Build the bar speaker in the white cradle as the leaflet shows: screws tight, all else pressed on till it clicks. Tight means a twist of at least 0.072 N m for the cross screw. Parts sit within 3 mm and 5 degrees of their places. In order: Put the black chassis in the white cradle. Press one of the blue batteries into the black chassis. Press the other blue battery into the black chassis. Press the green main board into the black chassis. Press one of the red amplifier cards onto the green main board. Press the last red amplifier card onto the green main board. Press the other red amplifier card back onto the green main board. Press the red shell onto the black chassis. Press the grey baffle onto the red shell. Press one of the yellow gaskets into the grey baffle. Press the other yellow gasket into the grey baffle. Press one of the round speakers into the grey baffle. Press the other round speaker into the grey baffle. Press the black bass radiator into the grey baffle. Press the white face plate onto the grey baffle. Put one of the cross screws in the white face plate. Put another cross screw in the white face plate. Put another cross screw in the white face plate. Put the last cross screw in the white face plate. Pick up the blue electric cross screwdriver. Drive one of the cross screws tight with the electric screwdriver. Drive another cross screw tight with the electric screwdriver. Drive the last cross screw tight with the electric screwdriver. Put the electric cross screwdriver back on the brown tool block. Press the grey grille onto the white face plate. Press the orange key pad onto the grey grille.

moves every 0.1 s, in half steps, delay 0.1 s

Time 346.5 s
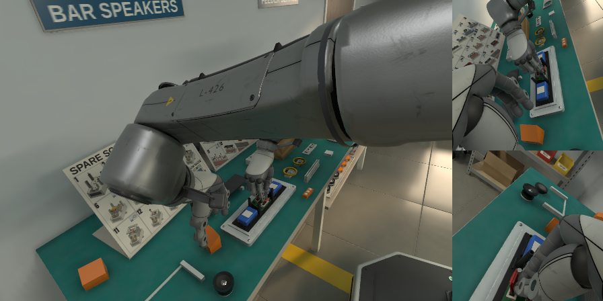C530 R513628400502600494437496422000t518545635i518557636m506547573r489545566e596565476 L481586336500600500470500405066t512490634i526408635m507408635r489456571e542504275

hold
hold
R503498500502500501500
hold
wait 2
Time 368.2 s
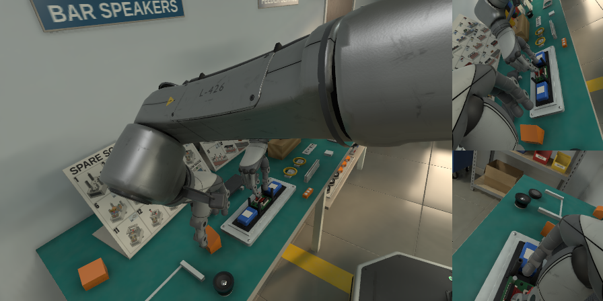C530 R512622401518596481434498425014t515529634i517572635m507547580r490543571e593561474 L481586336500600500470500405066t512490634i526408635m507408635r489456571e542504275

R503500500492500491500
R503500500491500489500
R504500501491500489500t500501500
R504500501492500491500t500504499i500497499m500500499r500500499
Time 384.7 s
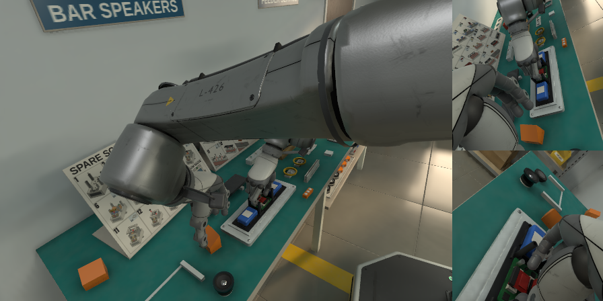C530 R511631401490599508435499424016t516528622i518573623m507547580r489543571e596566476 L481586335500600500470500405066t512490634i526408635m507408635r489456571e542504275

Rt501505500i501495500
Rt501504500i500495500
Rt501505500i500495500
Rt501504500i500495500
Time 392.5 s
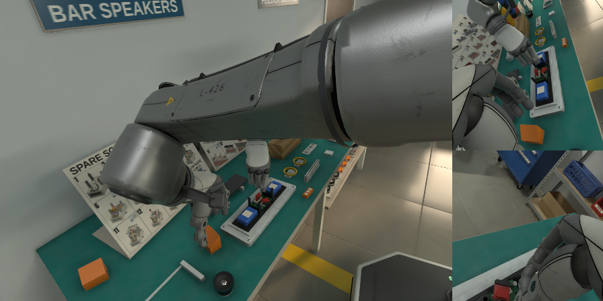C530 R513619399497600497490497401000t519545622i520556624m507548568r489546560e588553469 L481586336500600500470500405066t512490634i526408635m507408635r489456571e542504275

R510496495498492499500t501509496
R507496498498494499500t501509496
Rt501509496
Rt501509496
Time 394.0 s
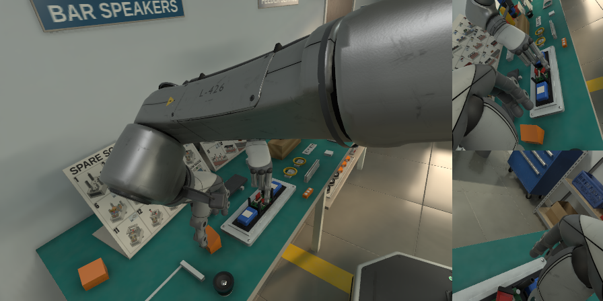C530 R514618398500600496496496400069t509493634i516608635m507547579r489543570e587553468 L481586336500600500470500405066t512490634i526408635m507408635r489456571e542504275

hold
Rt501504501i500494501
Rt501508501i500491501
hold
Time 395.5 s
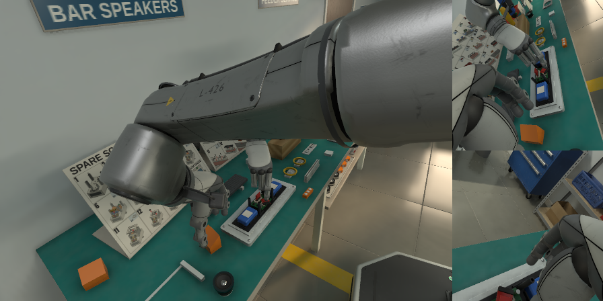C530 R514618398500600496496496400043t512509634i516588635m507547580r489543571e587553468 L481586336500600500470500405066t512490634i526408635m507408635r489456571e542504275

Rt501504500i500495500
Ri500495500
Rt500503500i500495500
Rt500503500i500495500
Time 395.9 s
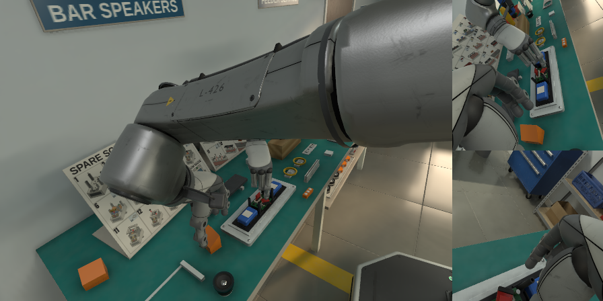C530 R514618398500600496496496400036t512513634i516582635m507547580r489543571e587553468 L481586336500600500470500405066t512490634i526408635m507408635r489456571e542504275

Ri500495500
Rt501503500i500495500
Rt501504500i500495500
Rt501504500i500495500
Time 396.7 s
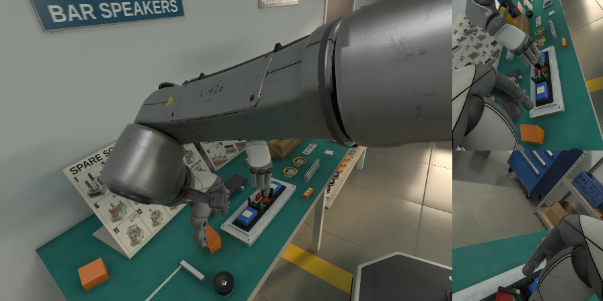C530 R514618398500600496496496400021t514521634i517570636m507547580r489543571e587553468 L481586336500600500470500405066t512490634i526408635m507408635r489456571e542504275

Rt501504500i500495500
Rt500504500i500494500
Rt501504500i501494500
Rt501504500i501494500
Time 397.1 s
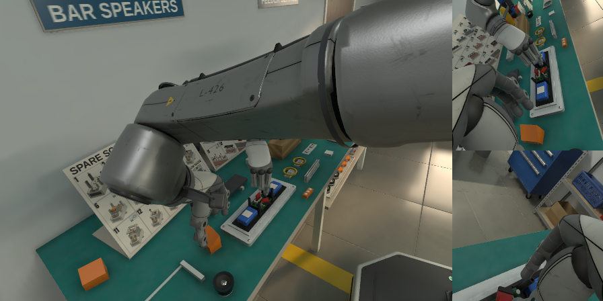C530 R514618398500600496496496400013t515526634i517564636m507547580r489543571e587553468 L481586336500600500470500405066t512490634i526408635m507408635r489456571e542504275

Rt501504500i501494500
Rt500504501i500494500
Rt500504500
Rt501505500
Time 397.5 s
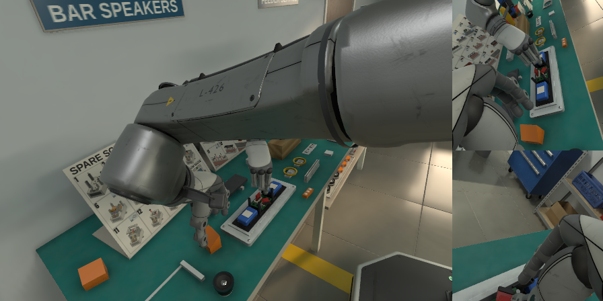C530 R514618398500600496496496400005t515531634i518557636m507547580r489543571e587553468 L481586336500600500470500405066t512490634i526408635m507408635r489456571e542504275

Rt501506500
Rt501505500
Rt501505500
Rt501505500
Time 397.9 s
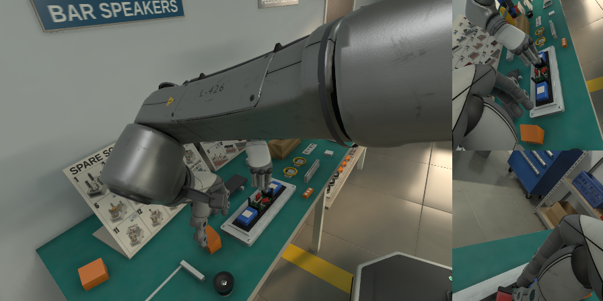C530 R514618398500600496496496400000t516537634i518553635m507547580r489543571e587553468 L481586336500600500470500405066t512490634i526408635m507408635r489456571e542504275

Rt501505500
Rt501505500
Rt501506500
Rt500503499i500498499
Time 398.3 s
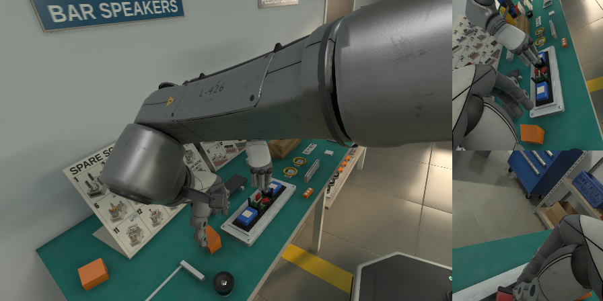C530 R514618398500600496496496400000t517541635i518555635m507547580r489543571e587553468 L481586336500600500470500405066t512490634i526408635m507408635r489456571e542504275

R503500500t501506497i501494498m500500499r500500499
R504504501t500504499i500498500m500500498r500501498
R504508501t501510497i501495498e497500492
R504510501t502516495i502488495m500500497r500500497
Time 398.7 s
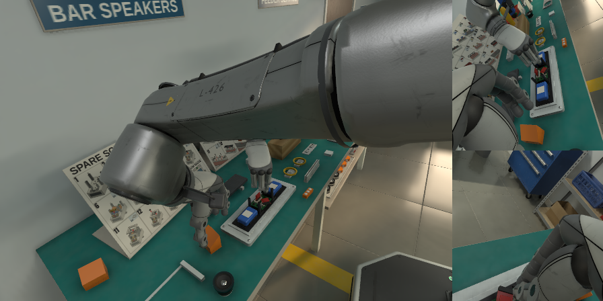C530 R514619398500600496496496400000t517542635i518554635m507547578r489544570e587553467 L481586336500600500470500405066t512490634i526408635m507408635r489456571e542504275

R503510500t501514495m500500497r500500497
R503514500t501514495m500500497r500500497
R503514500t501513495m500500497r500500497
R503514500t501513495m500500497r500501497
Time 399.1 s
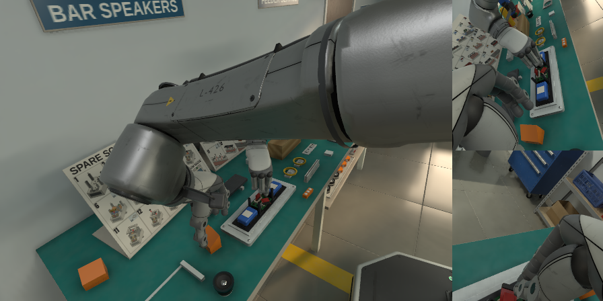C530 R514622398500600496496496400000t517543634i518554635m507547575r489544566e587555466 L481586336500600500470500405066t512490634i526408635m507408635r489456571e542504275

R503512500t501513495m500500497r500501497
R504510501t501513495m500500497r500501497
R504508501t501513495m500500497r500501497
R504504501t501513496m500500497
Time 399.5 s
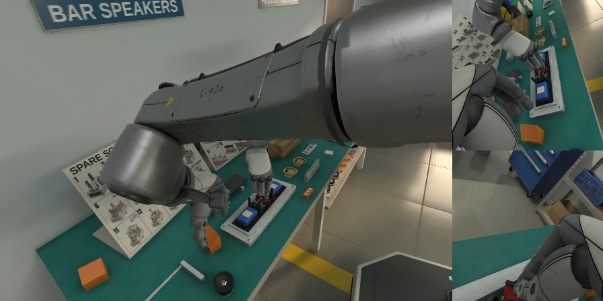C530 R514625398500600496496496400000t517543634i518554635m507547571r489545562e588556465 L481586335500600500470500405066t512490634i526408635m507408635r489456571e542504275

Rt501513496m500501498r500501499
Rt501513495m500501498
R502498501t501513495
Rt501513495
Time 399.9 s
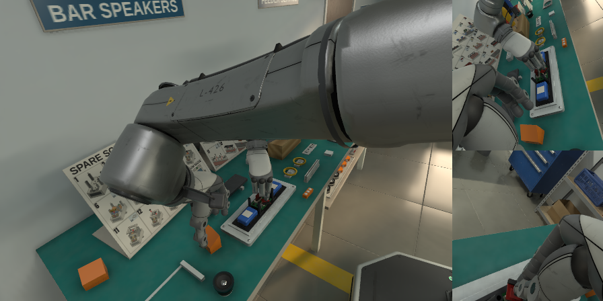C530 R514626398500600496496496400000t517543634i518554635m507548568r489546560e588556465 L481586336500600500470500405066t512490634i526408635m507408635r489456571e542504275

Rt501513495
Rt502518493i503482492m500500501
R504498501500498500500t504530486i506471485r500500501
R504500501500496500500t505537480i508463478
Rt505537480r499500500
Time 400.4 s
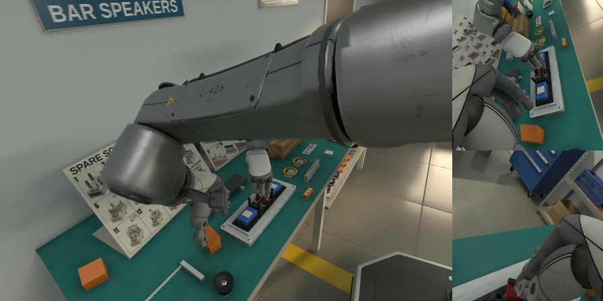C530 R514626398500600496497496400000t517544634i519553635m507548568r489546561e588557465 L481586336500600500470500405066t512490634i526408635m507408635r489456571e542504275

R503498500502496501500t504533484i506468482m500501498r500501498
R503498500502496501500t504532485i507469483m500501499
R503500500500496500500t504529486i506472485r501500500
R503500500500496500500t503527488i505474487m500499502r500499502
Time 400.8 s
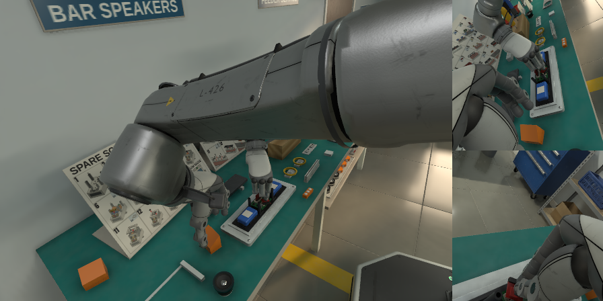C530 R514626398500600496500496400000t517544634i518553635m507549567r489547560e587557463 L481586336500600500470500405066t512490634i526408635m507408635r489456571e542504275

R503500500500496500500t503525489i505476488
Rt502517493i503485493m500499505r500498504
R503500503500498500500t500504498i500498498m500500506r500499506
Rt499497500i499506500m500500507r500499506
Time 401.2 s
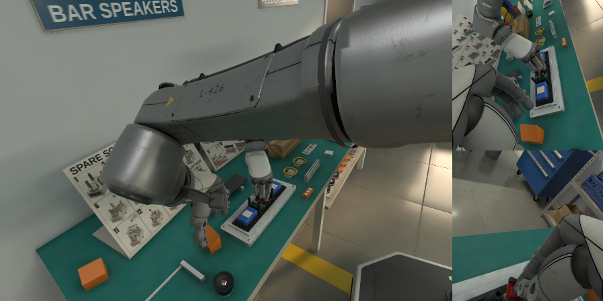C530 R514627398500600496502496400000t517544634i518555635m507548573r489545564e587557462 L481586336500600500470500405066t512490634i526408635m507408635r489456571e542504275

Rm500500506r500499506
Rm500500503r500499505
Rm500500502r500499503
Rm500500502
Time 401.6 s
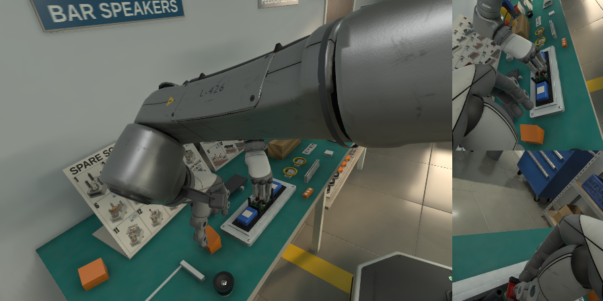C530 R514627398500600496502496400000t517541634i517560635m507548579r489543571e587557462 L481586336500600500470500405066t512490634i526408635m507408635r489456571e542504275

hold
Rm500499501
Rm500499501
R503500500
hold
R504502501
R504504501
Rt500499501
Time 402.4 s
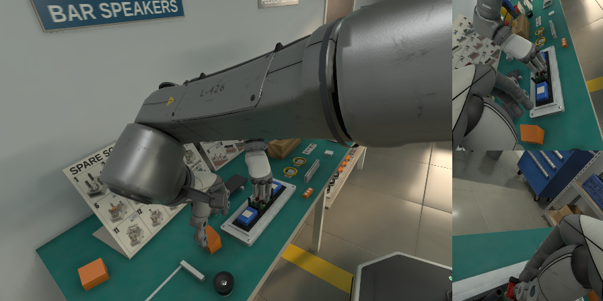C530 R514627398500600497502497400000t517542634i517560635m507547580r489543571e587557462 L481586336500600500470500405066t512490634i526408635m507408635r489456571e542504275

hold
R504504498t500498501
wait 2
R504504501t500498500
R504502501
R504500501499510502500t500497501
R504500501499520502500
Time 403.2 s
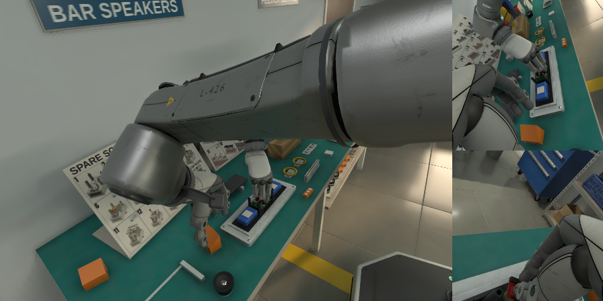C530 R514627398500600497501497400000t517541634i517560635m507547580r489543571e587557463 L481586335501600500470500405066t512490634i526408635m507408635r489456571e542504275

R503500503500526500500
R503502503500526500500e509498524
R504502501499526502500e509496524
R504502501499526502500
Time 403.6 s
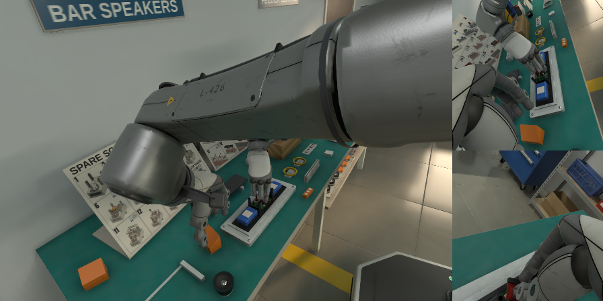C530 R514627398499600497483497401000t517541635i517560635m507547580r489543571e589556469 L481586335500600500470500405066t512490634i526408635m507408635r489456571e542504275

R505502504500528500500
R505502504500528500500
R503502503499526502500
R504502501499526502500t500498500
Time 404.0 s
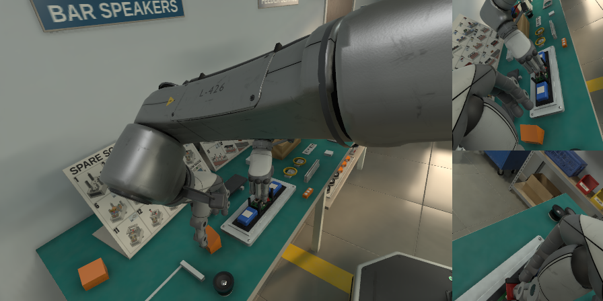C530 R514627399498600497462497408000t517540635i517560635m507547580r489543571e591555474 L481586336501600500470500405066t512490634i526408635m507408635r489456571e542504275

R504502501500526500500
R504502501500526500500
R504502501499528502500
R504502501499528502500t500499500e509512508
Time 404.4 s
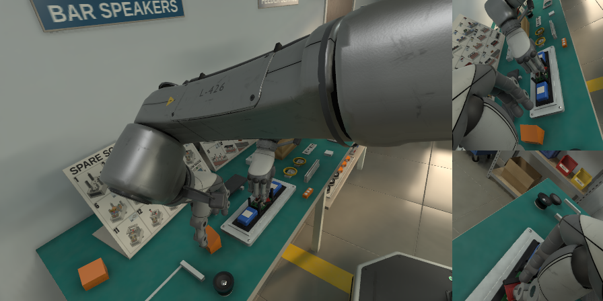C530 R514627399498600498447497415000t517540634i517560635m507547580r489543571e593556477 L481586336501600500470500405066t512490634i526408635m507408635r489456571e542504275

R504500501499526502500
R504500501499524502500
R504500501499516502500
hold
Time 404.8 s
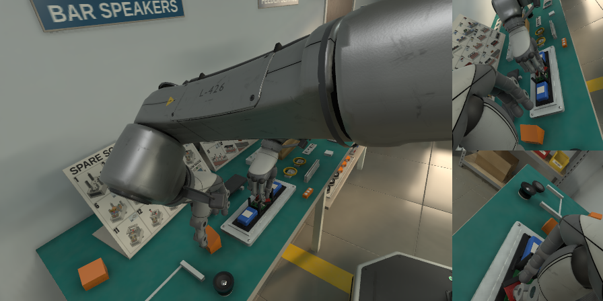C530 R514627399497600498432496427000t517540634i517560635m507547580r489543571e595559479 L481586336501600500470500405066t512490634i526408635m507408635r489456571e542504275

Rt500500501
hold
hold
hold
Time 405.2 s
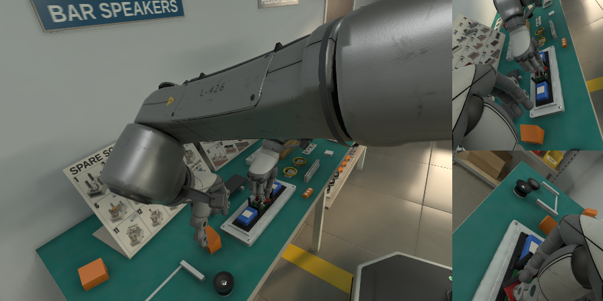C530 R514627399497600498431496427000t517540635i517560635m507547580r489543571e595560479 L481586336500600500470500405066t512490634i526408635m507408635r489456571e542504275

R503500500t500500499
R503498500
R504496498
R504494498500500500500
R506494500
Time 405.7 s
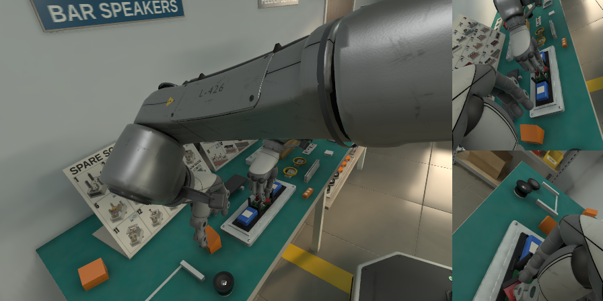C530 R514627399497600498431496428000t517540634i517560635m507547580r489543571e595559479 L481586336501600500470500405066t512490634i526408635m507408635r489456571e542504275

R506494500
R504492501
R503492500
R503492500
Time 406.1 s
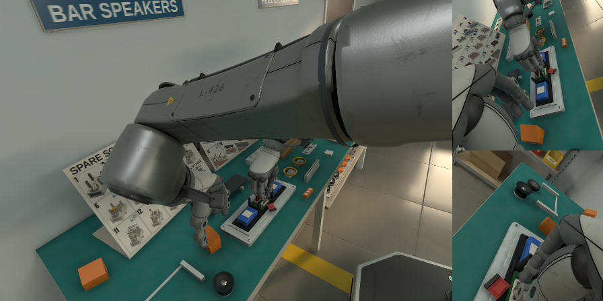C530 R514625399497600498431496427000t517540634i517560635m507547580r489543571e595559479 L481586336500600500470500405066t512490634i526408635m507408635r489456571e542504275

R503492500
R504492501
R504490501
R503488500
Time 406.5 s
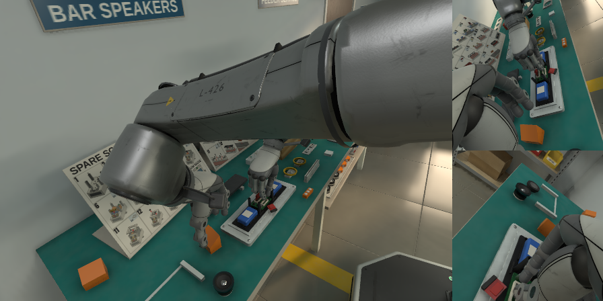C530 R514624399497600498431496427000t517540634i517560635m507547580r489543571e595558480 L481586336500600500470500405066t512490634i526408635m507408635r489456571e542504275

R503488500
R502486501
R502486501
R503486500
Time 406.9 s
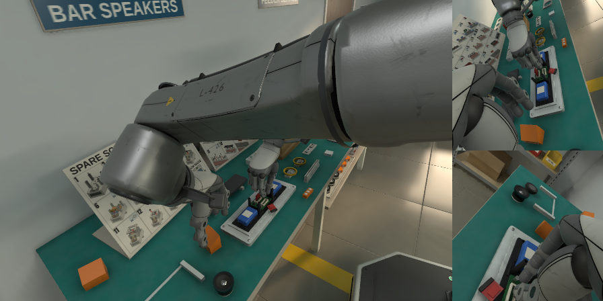C530 R514622399497600498431496427000t517540634i517560635m507547580r489543571e595557480 L481586336500600500470500405066t512490634i526408635m507408635r489456571e542504275

R504488501
R503490500
R503494500
R503496500
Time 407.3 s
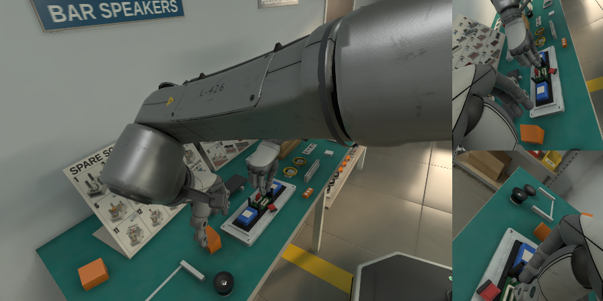C530 R514620399497600498431496427000t517540634i517560635m507547580r489543571e595556480 L481586336500600500470500405066t512490634i526408635m507408635r489456571e542504275

hold
hold
R506498500500504500500i500501500
R507498498499510502500t500499500
R510498495499516502500
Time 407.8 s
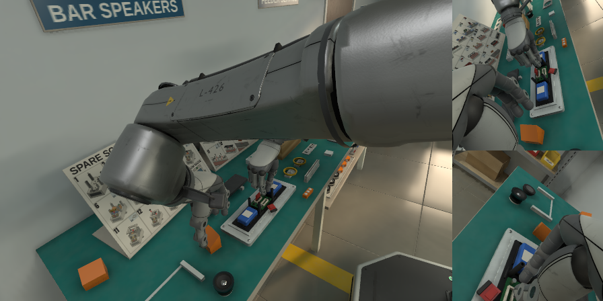C530 R515620399497600498429496430000t517540634i517560635m507547580r489543571e595557481 L481586336501600500470500405066t512490634i526408635m507408635r489456571e542504275

R511498494499520502500t500498500i500502500
R511500494499522504500
R512500492499524504500i500502500
R514500493499524504500
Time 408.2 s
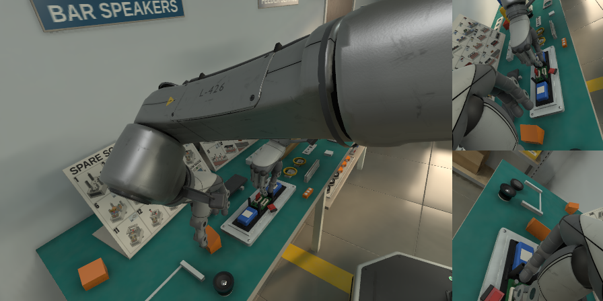C530 R517620397494600497418494443000t517538634i518562635m507547581r489543571e598564480 L481586336500600500470500405066t512490634i526408635m507408635r489456571e542504275

R512498492499524504500t500498500i500502500
R511498494497524503500i499502500e506528487
R512500492499524502500t500498500i499502500e505526486
R512500492500524503500e506528481
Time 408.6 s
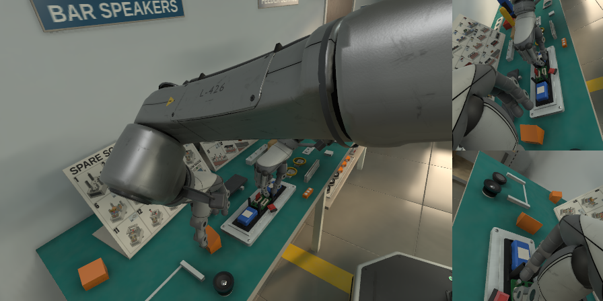C530 R519620396492600497409491459003t516537634i517564635m507547581r489543571e601571478 L481586336501600500470500405066t512490634i526408635m507408635r489456571e542504275

R512500492499524504500t500498500i500502500e507530480
R512498492499524504500
R511500494500524503500i500503500
R511500494500526503500
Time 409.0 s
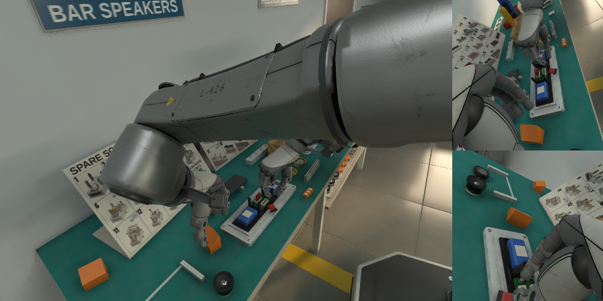C530 R520620394489599498404489476005t516535634i517566635m507547581r489543571e602578474 L481586336501600500470500405066t512490634i526408635m507408635r489456571e542504275

R511502494499526504500t500498500
R511502494499524504500
R511502494499524502500i499502500
R512502492500524503500t500499500
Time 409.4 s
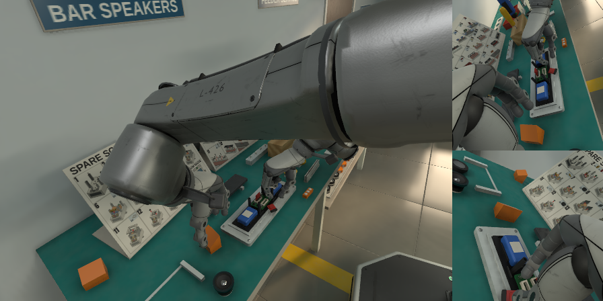C530 R522621393487599499401487495008t516533634i517567635m507547581r489543571e604584468 L481586336501600500470500405066t512490634i526408635m507408635r489456571e542504275

R512502492500524503500t499498500i499503500
R512502492500524503500e498514469
R511504494502524504500t500498500i500503500e496510468
R511504494503524503500
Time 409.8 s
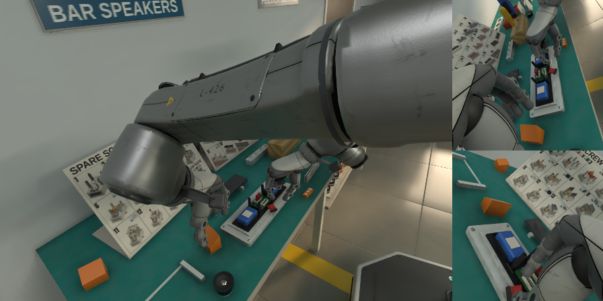C530 R524622391484599501402484513011t515531634i516570635m507547581r489543571e604587462 L481586336500600500470500405066t512490634i526408635m507408635r489456571e541504275

R512504492503524503500t500498500
R511506491503526503500
R511506491503526503500t500498500i500502500
R512506492503524503500
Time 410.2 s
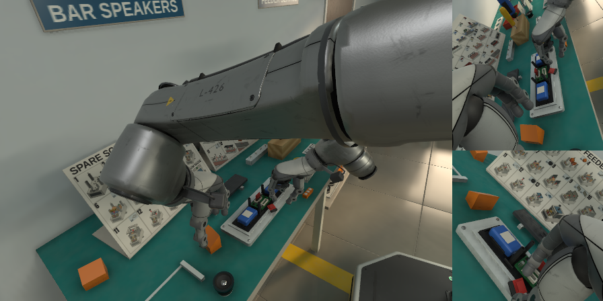C530 R526623390483598506407482531014t515529634i517571635m507547581r489543571e605591454 L481586335500600500470500405066t512490634i526408635m507408635r489456571e541504275

R512506492503524503500t500498500i500503500e488496471
R512506492500524503500e479484476
R511504494500524503500t500498500i500502500e477480477
R509504492503524503500e478480473
